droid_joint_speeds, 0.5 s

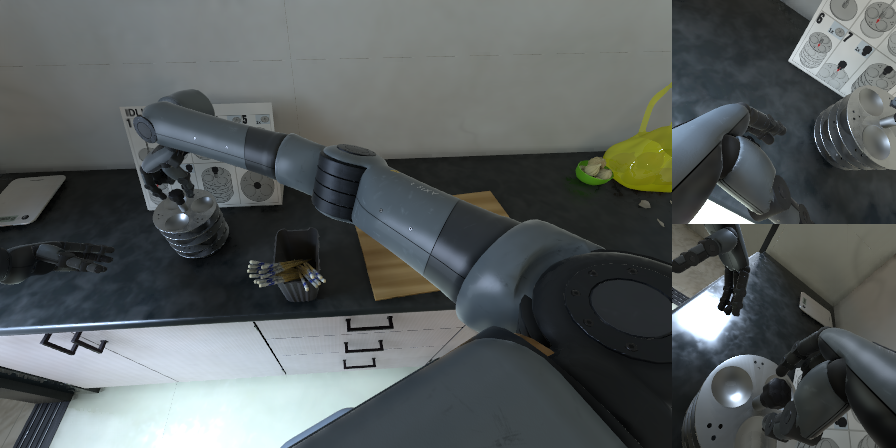R joints 75 10 -52 45 75 -58 -20, 716 93 196, 0 0 -100, 50 87 0, 28, tips 17 16 124, 26 77 125, 6 44 75, -13 40 66. L joints 57 71 -81 66 -40 48 -160, 625 273 149, -22 -79 -57, -81 -18 56, 96, tips 17 13 122, 29 -106 123, 6 -107 125, -18 -107 121. Torso joints 758. Camera 119 -33 658, 57 -28 -77, -44 -90 0

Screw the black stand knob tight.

[0.00, 0.00, 0.00, 0.00, 0.00, 0.00, 0.00, 0.81, 0.000, 0.014, 0.000, -0.003, -0.019, 0.000, 0.000, 0.000, 0.000, 0.000, 0.000, 0.000, 0.00, 0.00, 0.00, 0.00, 0.00, 0.00, 0.00, 0.00, 0.000, 0.000, 0.000, 0.000, 0.000, 0.000, 0.000, 0.000, 0.000, 0.000, 0.000, 0.000, 0.000]
